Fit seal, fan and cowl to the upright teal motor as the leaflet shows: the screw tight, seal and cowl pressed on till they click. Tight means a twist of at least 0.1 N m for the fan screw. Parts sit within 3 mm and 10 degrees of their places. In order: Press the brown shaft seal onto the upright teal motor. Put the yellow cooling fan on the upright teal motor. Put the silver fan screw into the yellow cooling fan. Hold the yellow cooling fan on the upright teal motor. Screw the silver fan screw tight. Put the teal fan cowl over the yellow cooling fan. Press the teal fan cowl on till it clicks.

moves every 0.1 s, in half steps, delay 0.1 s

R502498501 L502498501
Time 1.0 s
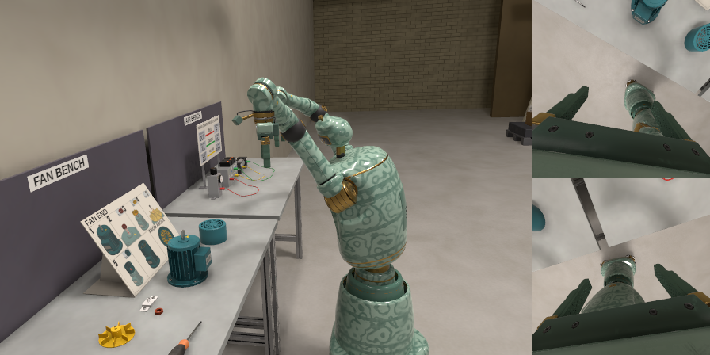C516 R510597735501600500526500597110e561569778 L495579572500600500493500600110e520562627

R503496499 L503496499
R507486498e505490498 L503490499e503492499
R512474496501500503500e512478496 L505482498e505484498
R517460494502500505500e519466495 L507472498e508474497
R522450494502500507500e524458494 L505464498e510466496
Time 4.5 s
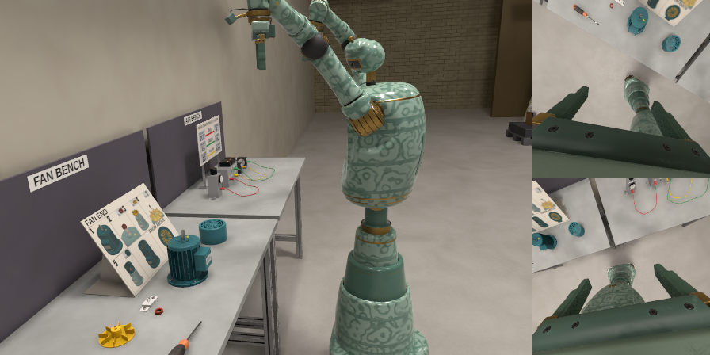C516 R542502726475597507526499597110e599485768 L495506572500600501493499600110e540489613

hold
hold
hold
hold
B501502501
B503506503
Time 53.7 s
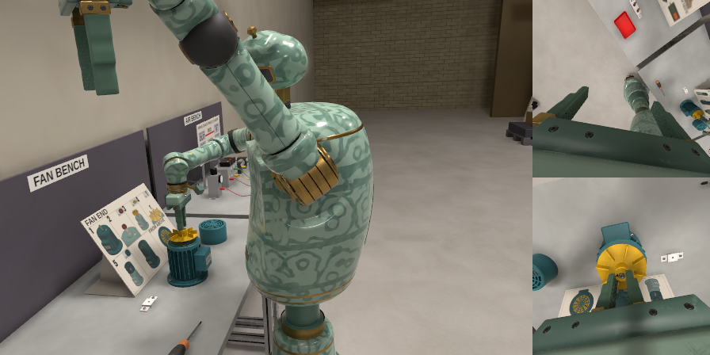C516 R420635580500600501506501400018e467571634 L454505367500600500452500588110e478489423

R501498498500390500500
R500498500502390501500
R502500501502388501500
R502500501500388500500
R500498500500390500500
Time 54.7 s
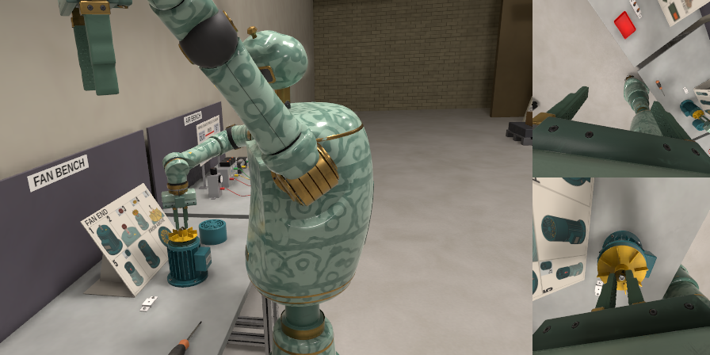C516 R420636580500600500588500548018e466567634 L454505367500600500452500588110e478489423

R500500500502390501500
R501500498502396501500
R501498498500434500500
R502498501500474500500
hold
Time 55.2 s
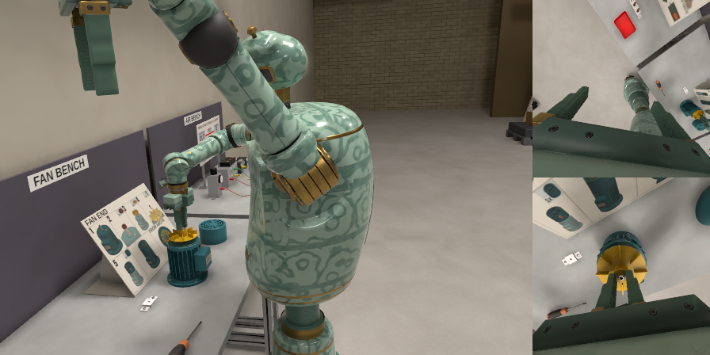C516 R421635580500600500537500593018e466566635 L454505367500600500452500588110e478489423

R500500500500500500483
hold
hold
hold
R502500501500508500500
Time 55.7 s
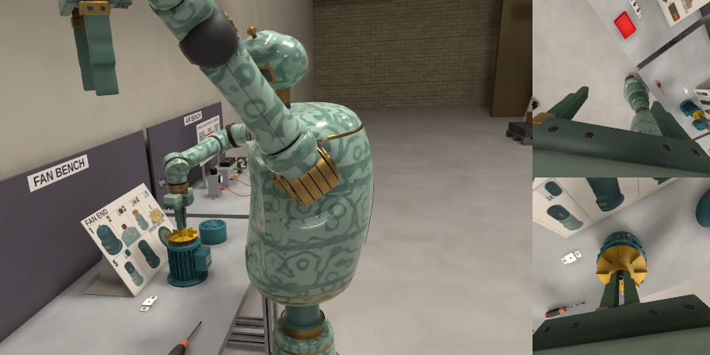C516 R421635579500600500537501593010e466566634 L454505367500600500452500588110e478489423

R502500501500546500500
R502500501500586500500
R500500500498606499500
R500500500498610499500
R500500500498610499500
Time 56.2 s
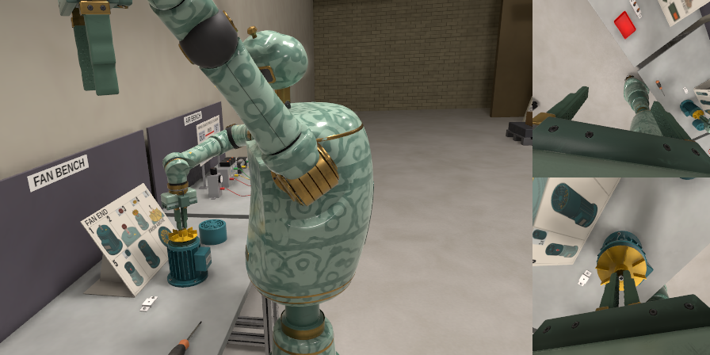C516 R421636580500600500588500547010e466567634 L454505367500600500452500588110e478489423

R500500500498610499500
R500500500498610499500
R500500500500612500500
R500500500500612500500
R497500501498610499500
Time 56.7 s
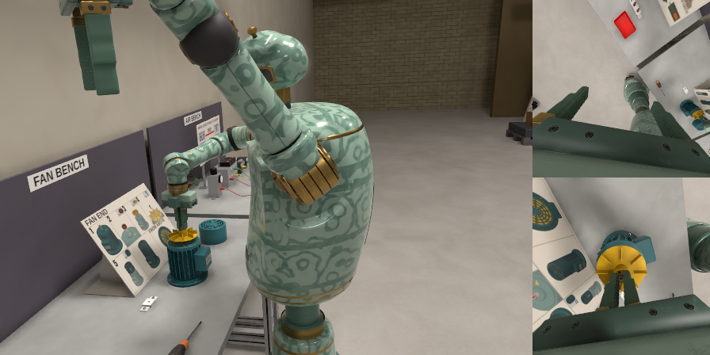C516 R421636579500600500587500451010e467569634 L454505367500600500452500588110e478489423

R497500501497610501500
R497500501499610502500
R497500501500612500500
R497500501500612500500
R497500501500610500500
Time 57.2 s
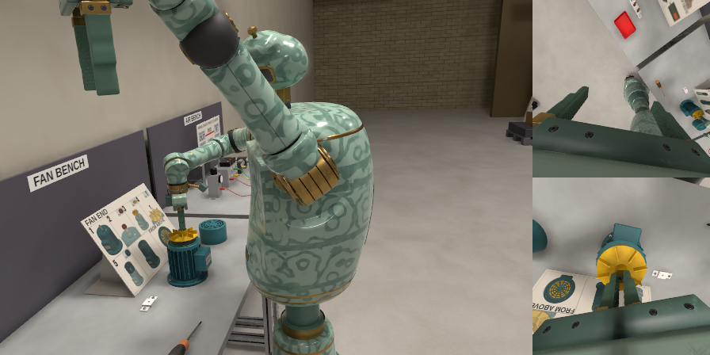C516 R421636579501600500505500400010e467572634 L454505367500600500452499588110e478489423

R497500503499610502500
R497500503499612502500
R497500503500612500500
R499500504500610500500
R499500504499610502500
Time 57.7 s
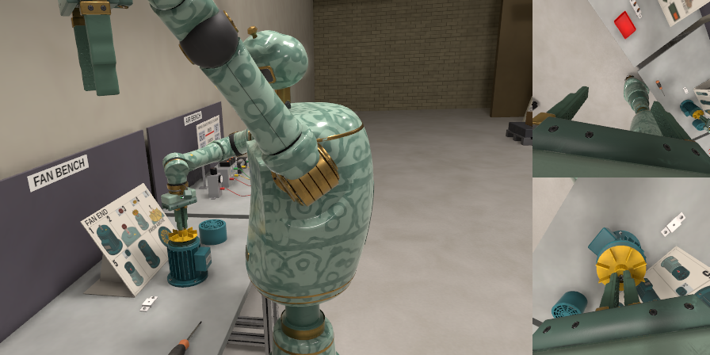C516 R421636579501600500419501441010e468575633 L454505367500600500452499588110e478489423

R499500504499612502500
R498500506500612500500
R498500506500612500500
R500500506500610500500
R500500506500610500500
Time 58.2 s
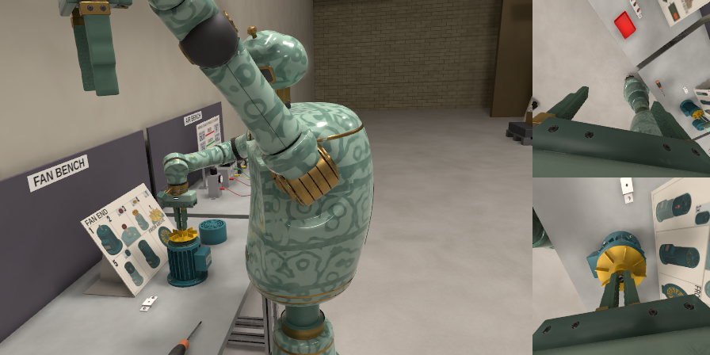C516 R421636579500600500407500536010e470580632 L454506367500600500452499588110e478489423

R500500504500612500500
R500500504498612499500
R500500504498604499500
R502500505500568500500
hold
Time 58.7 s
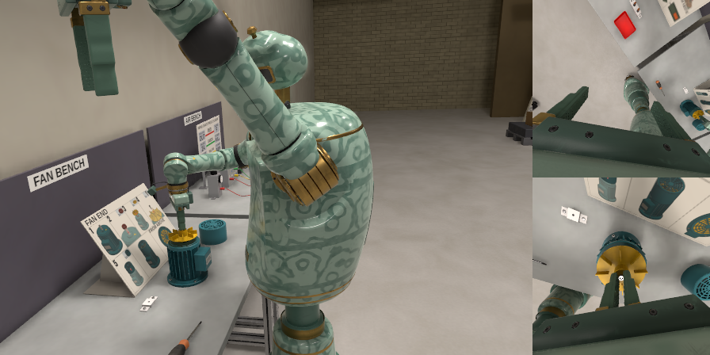C516 R420636579500600500469500595010e472586630 L454505367500600500452499588110e478489423

hold
hold
R502500505501500498510
R502500505501500498508
R501500503
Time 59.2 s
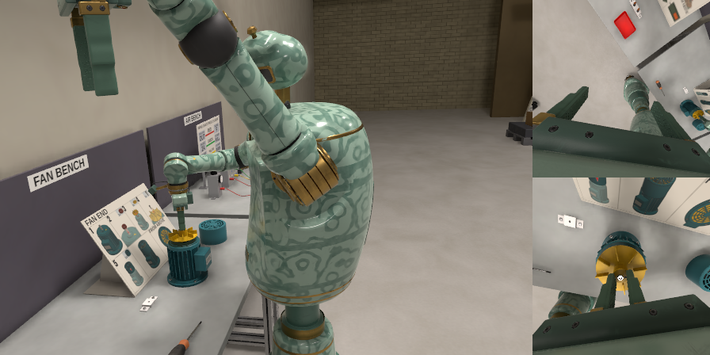C516 R421636580500600499471501596018e472586630 L454505367500600500452500588110e478489423

R500500500502498501500
R501498498502474501500
R501498498500432500500
R500498500500402500500
R499498502502390501500
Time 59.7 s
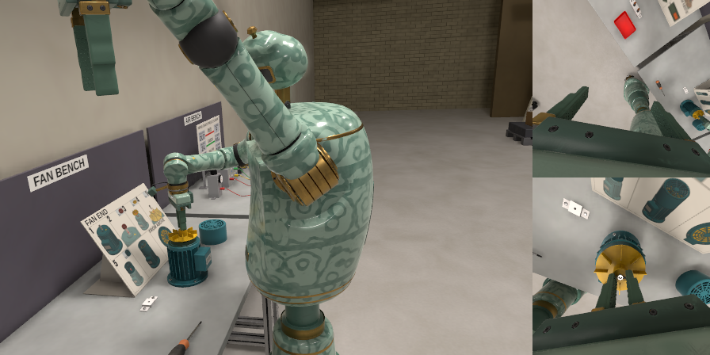C516 R421636579501600500435500576018e471583632 L454505367500600500452500588110e478489423

R500496500502390501500
R501496498500390500500
R500498500500390500500
R500500500500390500500
R500498500500388500500
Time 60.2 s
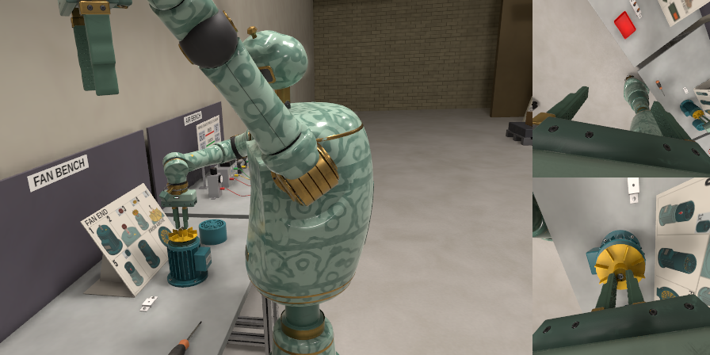C516 R421635580501600500401501487018e469576633 L454505367500600500452500588110e478489423

R500498500502388501500
R500498500502390501500
R501500498500390500500
R500500500500390500500
R502498501500390500500
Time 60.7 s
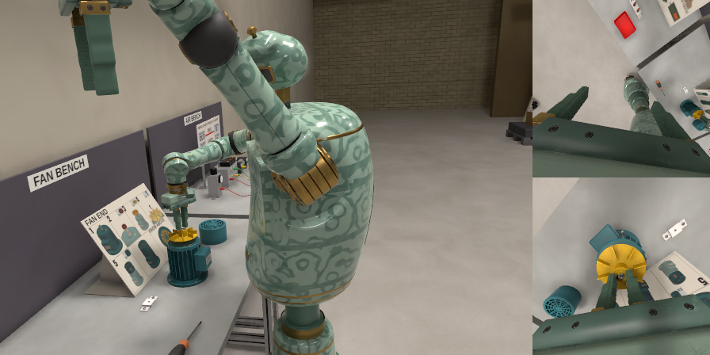C516 R420635579500600500458500409018e467572634 L454505367500600500452500588110e478489423

R502498501502388501500
R500498500501390503500
R500500500500390500500
R501500498500390500500
R500498500500388500500
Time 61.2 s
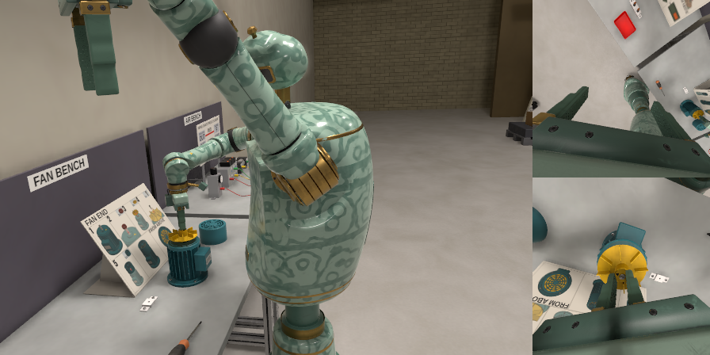C516 R421635580500600500553500415018e467570634 L454505367500600500452500588110e478489423

R500498500502388501500
R500500500502390501500
R501500498500390500500
R502500501500390500500
R502500501502390501500
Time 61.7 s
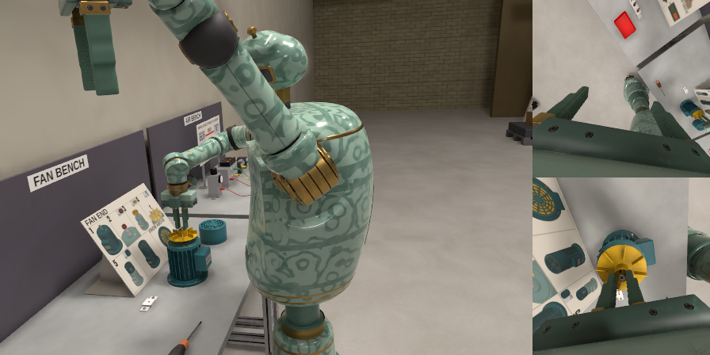C516 R421635580500600500600500500018e466568634 L454505367500600500452500588110e478489423

R500500500502390501500
R500500500502390501500
R500500500500390500500
R503500499501388498500
R500500500502414501500
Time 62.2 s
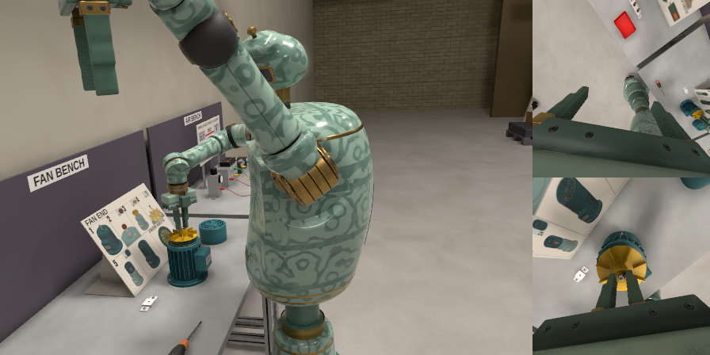C516 R421636580500600500554500584018e466566634 L454505367500600500452500588110e478489423

R500500500502456501500
R500498500500488500500
hold
R500500500500500500483
hold
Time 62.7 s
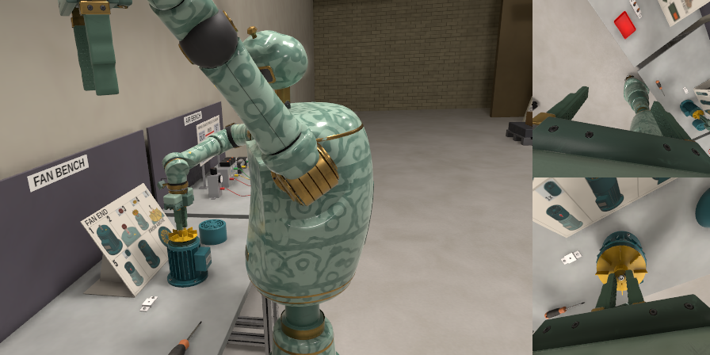C516 R420636579500600500537500593010e466566634 L454505367500600500452500588110e478489423

hold
hold
R502500501500524500500
R502500501500568500500
R502500501498600499500
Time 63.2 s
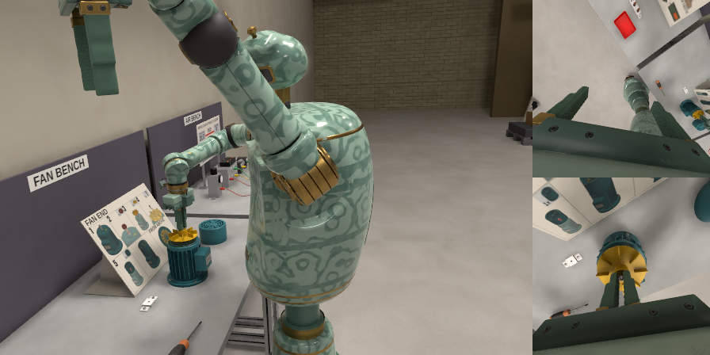C516 R421636579500600500556500583009e466567634 L454505367500600500452500588110e478489423

R502500501498610499500
R500500500498610499500
R500500500498610499500
R500500500500610500500
R500500500500610500500
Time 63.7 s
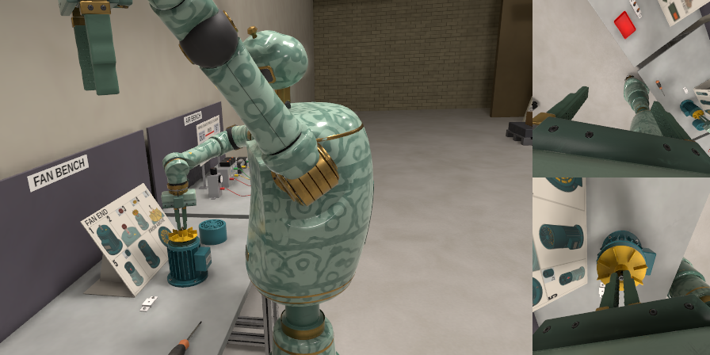C516 R421636580500600500600500499009e466568634 L454505367500600500452500588110e478489423

R500500500499610502500
R498500499497612501500
R498500499497612501500
R497500501498612499500
R497500501500610500500
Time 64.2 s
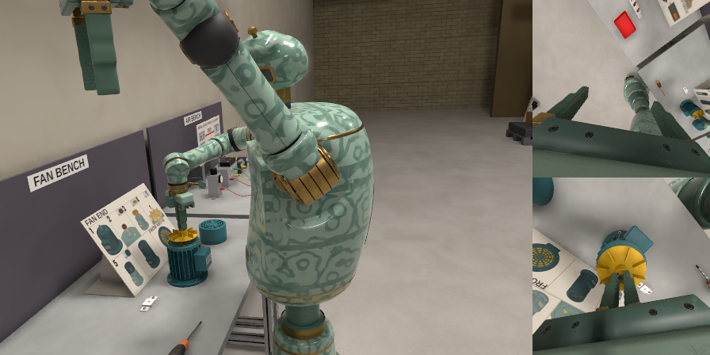C516 R421636579500600500553500415009e467570634 L454505367500600500452499588110e478489423

R497500501500610500500
R497500501499610502500
R497500503499612502500
R497500503500612500500
R497500503500612500500
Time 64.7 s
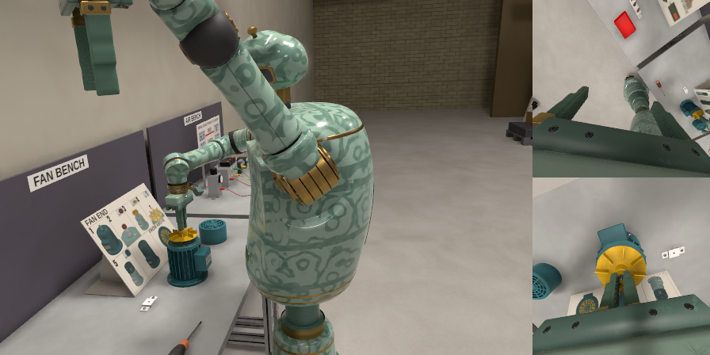C516 R421636579501600500457500410009e468573634 L454505367500600500452499588110e478489423

R497500503500610500500
R498500506500610500500
R498500506500612500500
R498500506500612500500
R498500506500610500500
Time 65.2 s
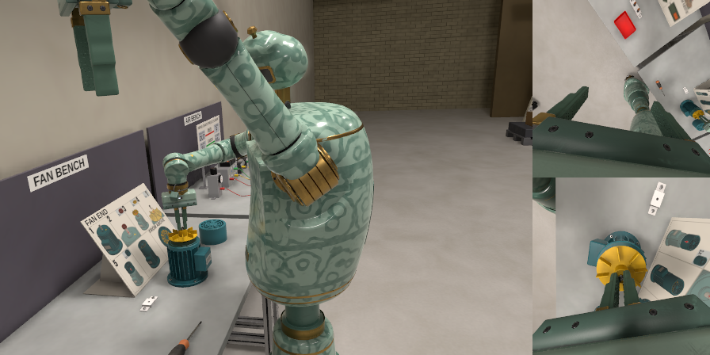C516 R421636579501600499401500487009e469577633 L454506367500600500452499588110e478489423

R500500506500612500500
R500500506500612500500
R500500506500610500500
R500500506500610500500
R500500504501612498500
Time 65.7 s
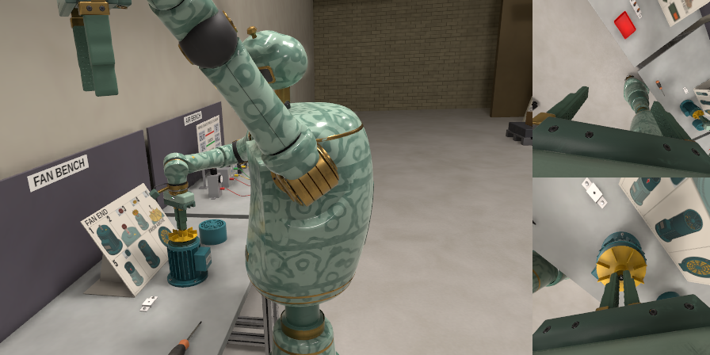C516 R420636579500600500436500576009e471583631 L454506367500600500452499588110e478489423

R502500505501588498500
R502500505500544500500
hold
hold
hold
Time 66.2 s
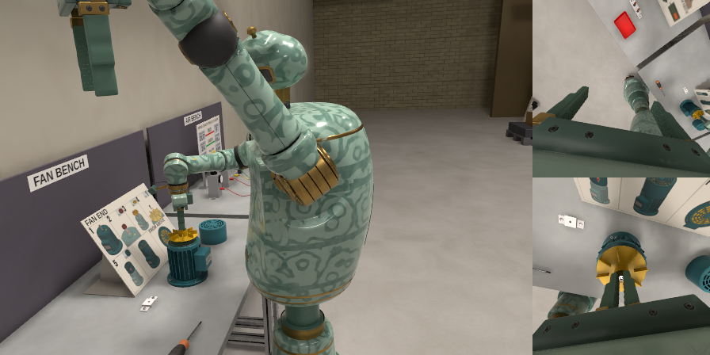C516 R420636579500600500471500596009e472586630 L454505367500600500452499588110e478489423

R502500505501500498510
R502500505501500498508
hold
hold
R501498498500474500500
R501498498502432501500
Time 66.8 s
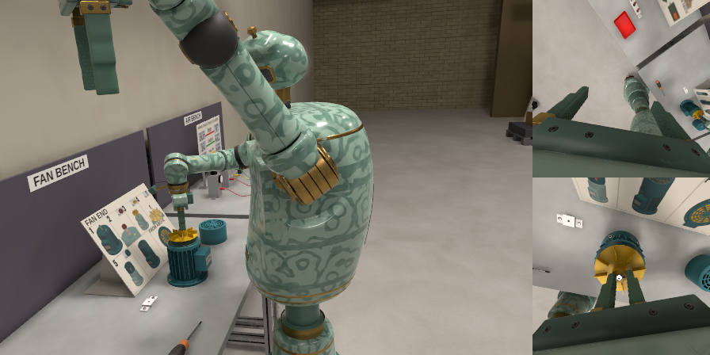C516 R421636580500600500470500595017e472586631 L454505367500600500452500588110e478489423

R500498500502402501500
R500496500500390500500
R500496500500388500500
R500498500500390500500
R500498500502390501500
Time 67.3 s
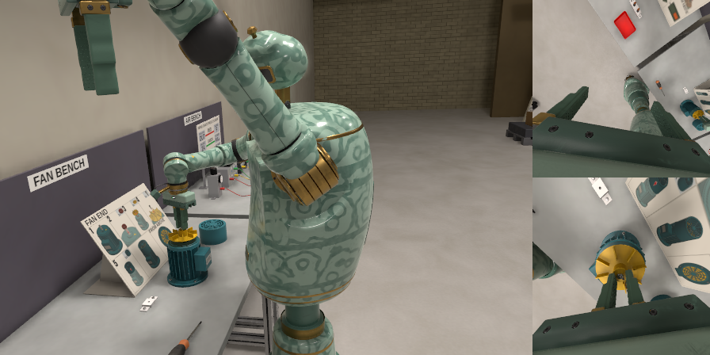C516 R421635580500600500407500535017e469578633 L454505367500600500452500588110e478489423

R500498500502390501500
R500498500500390500500
R500498500500388500500
R500498500500388500500
R500500500500390500500
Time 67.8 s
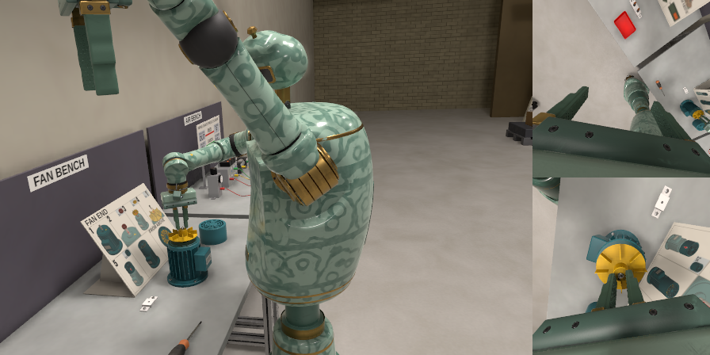C516 R421635580500600500420501440017e468574634 L454505367500600500452500588110e478489423

R500500500500390500500
R500498500501390503500
R500498500501390503500
R501498498500390500500
R503500499500388500500
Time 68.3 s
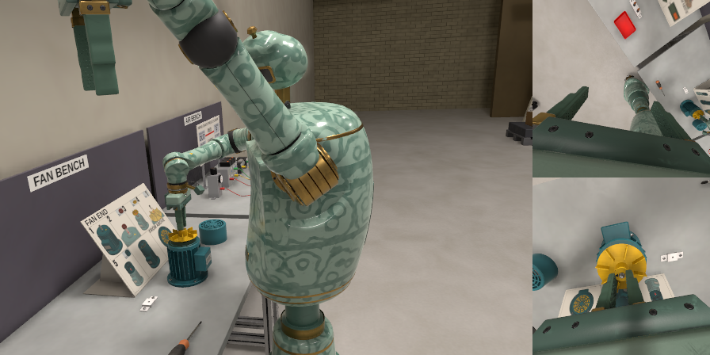C516 R421635580500600500506500400017e467571634 L454505367500600500452500588110e478489423

R502500501502390501500
R500498500502390501500
R500498500502390501500
R500500500500388500500
R500500500500390500500
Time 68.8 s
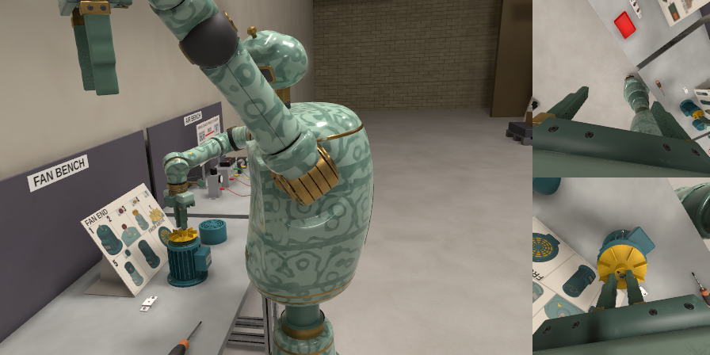C516 R421635580500600500588501452017e467569634 L454505367500600500452500588110e478489423

R500500500502390501500
R500500500502390501500
R502500501502390501500
R500500500500388500500
R501500498501388498500
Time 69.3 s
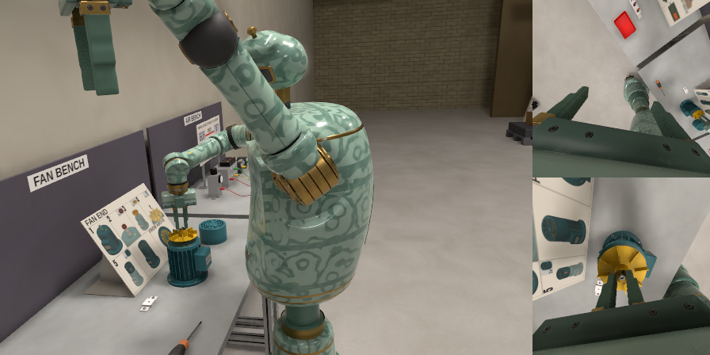C516 R421635580499600500588501547017e466567635 L454505367500600500452500588110e478489423

R503500499503390499500
R500500500502414501500
R500500500500456500500
R500498500
hold
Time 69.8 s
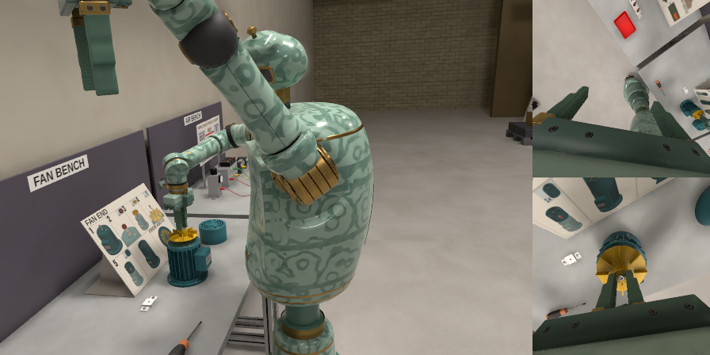C516 R421636579500600500537500593017e466566634 L454505367500600500452500588110e478489423

R500500500500500500483
R500500500
hold
hold
R502500501500524500500
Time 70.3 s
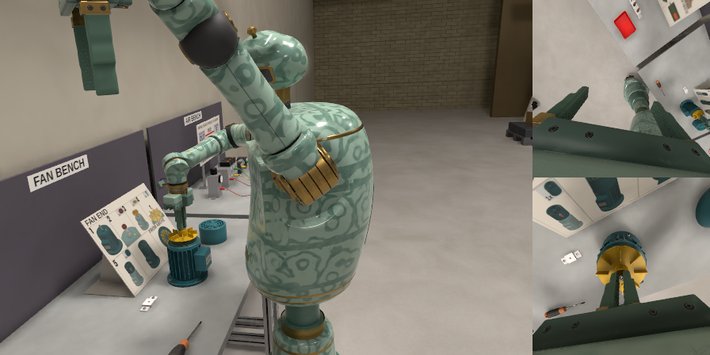C516 R420636579500600500537500593009e466566634 L454505367500600500452500588110e478489423

R502500501500568500500
R502500501500600500500
R502500501500608500500
R500500500498610499500
R500500500497610501500
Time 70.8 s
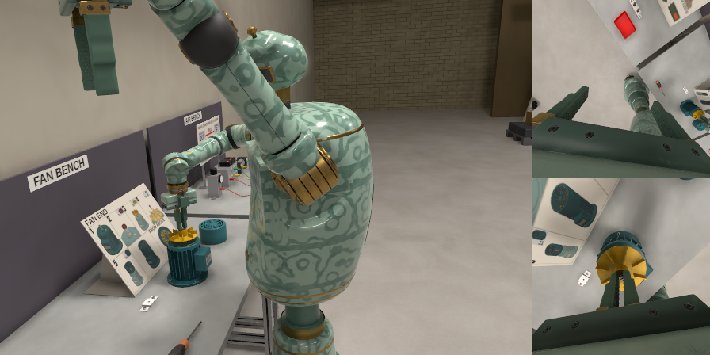C516 R421636580500600500588500547009e466568634 L454505367500600500452500588110e478489423

R500500500497610501500
R500500500500612500500
R500500500500612500500
R498500499500610500500
R498500499497610501500
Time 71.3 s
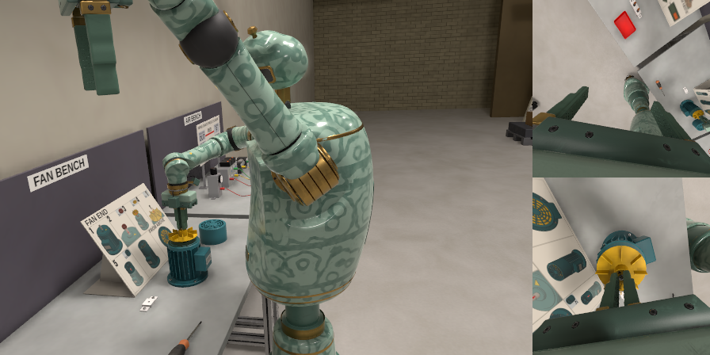C516 R421636580500600500587500451009e467570634 L454505367500600500452500588110e478489423

R497500501497612501500
R497500501499612502500
R497500501500610500500
R497500501500610500500
R497500503500612500500
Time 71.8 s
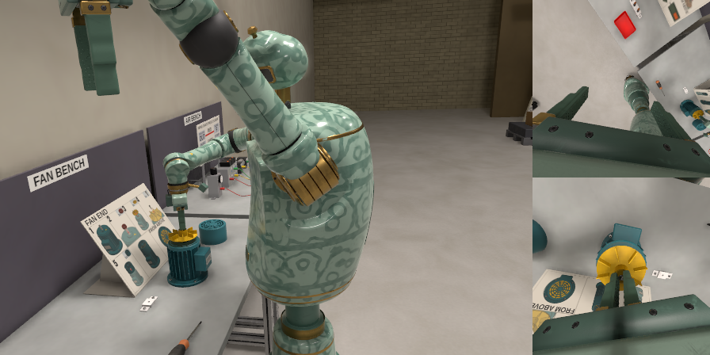C516 R421636579500600500506500400009e467572634 L454505367500600500452499588110e478489423

R497500503500612500500
R497500503499610502500
R497500503499610502500
R496500505500610500500
R498500506500612500500
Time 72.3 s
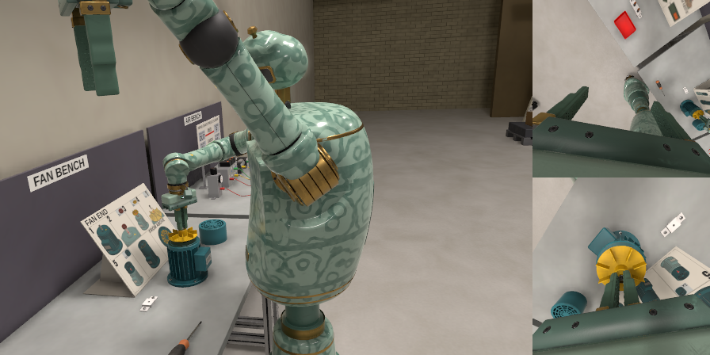C516 R421636579500600500419500441009e468575633 L454505367500600500452499588110e478489423

R498500506500612500500
R498500506500612500500
R498500506500610500500
R500500506500610500500
R500500506500612500500
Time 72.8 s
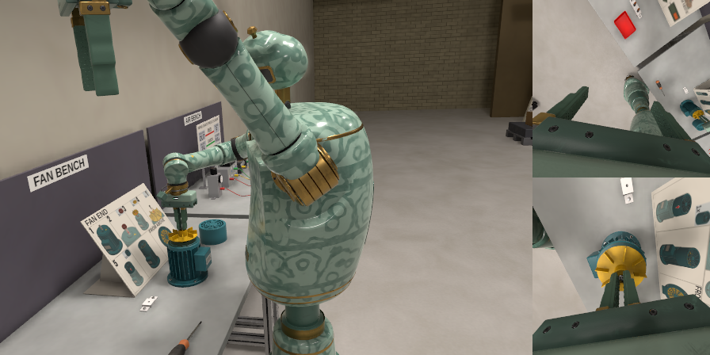C516 R421636579500600499407501536009e470580632 L454505367500600500452499588110e478489423

R500500506500612500500
R500500506500610500500
R502500505500586500500
R502500505500546500500
hold
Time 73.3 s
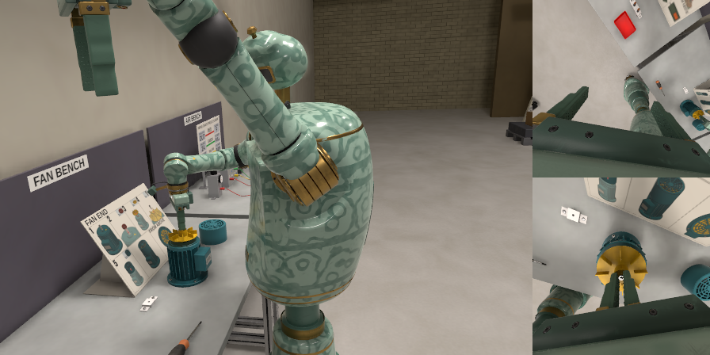C516 R420636579500600500469500595009e472586630 L454506367500600500452499588110e478489423

hold
R502500505501500498510
R502500505501500498508
hold
hold
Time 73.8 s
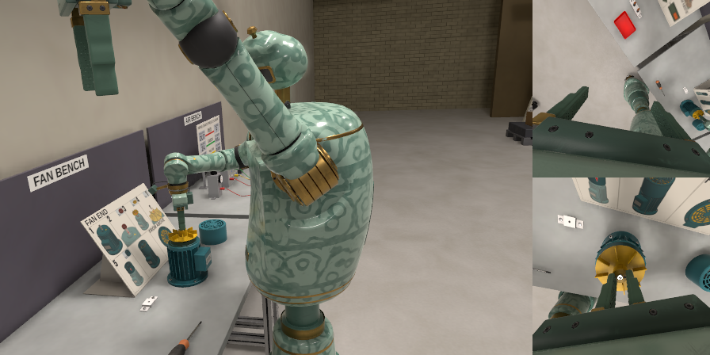C516 R421636580500600499471501596017e472586630 L454505367500600500452500588110e478489423

R501498498502492501500
R500498500502454501500
R500498500500414500500
R500498500500392500500
R500498500502388501500
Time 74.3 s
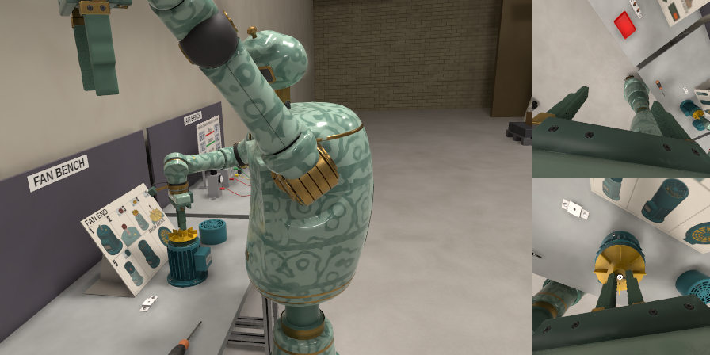C516 R421636580500600500436500576017e471582632 L454505367500600500452500588110e478489423

R500498500502390501500
R502498501502390501500
R503498499500390500500
R500498500500388500500
R500498500502388501500
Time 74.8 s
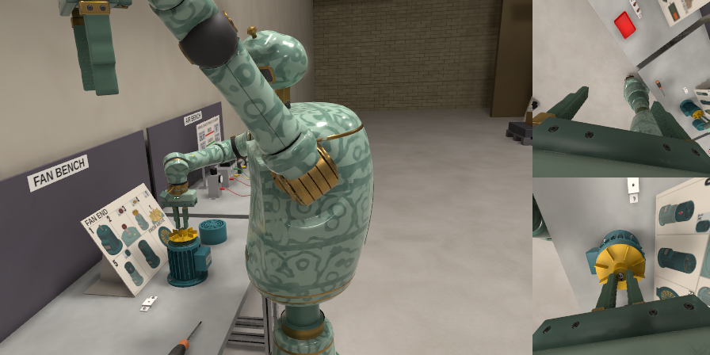C516 R421635580500600500401500487017e469576633 L454505367500600500452500588110e478489423

R500498500502390501500
R501498498502390501500
R500500500500390500500
R500500500500390500500
R500498500502390501500
